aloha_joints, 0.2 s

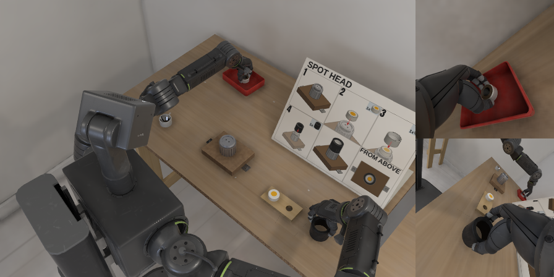R joints 96 67 -104 95 127 -65 -73, 474 -273 53, 0 0 -100, 0 100 0, 48, tips 12 8 104, 19 70 105, 5 69 105, -8 36 47, -18 35 43. L joints 71 24 -42 34 35 -60 20, 740 355 24, 0 0 -100, -96 -30 0, 27, tips 12 -20 103, 20 -60 105, 5 -59 105, -9 -36 47, -18 -35 42. Torso joints 651. Base. Camera -114 -587 1156, 37 53 -76, 78 -62 -5
[1.235, 0.421, -0.735, 0.589, 0.618, -1.043, 0.348, 0.33, 0.012, -0.020, 0.103, 0.020, -0.060, 0.105, 0.005, -0.059, 0.105, -0.009, -0.036, 0.047, -0.018, -0.035, 0.042, 1.668, 1.165, -1.823, 1.667, 2.215, -1.143, -1.267, 0.60, 0.012, 0.008, 0.104, 0.019, 0.070, 0.105, 0.005, 0.069, 0.105, -0.008, 0.036, 0.047, -0.018, 0.035, 0.043, 0.651, 0.000, 0.000, 0.000]

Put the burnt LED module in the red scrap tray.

[1.236, 0.420, -0.735, 0.588, 0.618, -1.043, 0.348, 0.16, 0.012, -0.025, 0.102, 0.020, -0.057, 0.105, 0.005, -0.057, 0.105, -0.009, -0.036, 0.047, -0.018, -0.035, 0.042, 1.668, 1.165, -1.822, 1.666, 2.215, -1.143, -1.267, 0.41, 0.014, 0.031, 0.100, 0.019, 0.060, 0.105, 0.006, 0.057, 0.103, -0.009, 0.035, 0.047, -0.018, 0.035, 0.042, 0.651, 0.000, 0.000, 0.000]
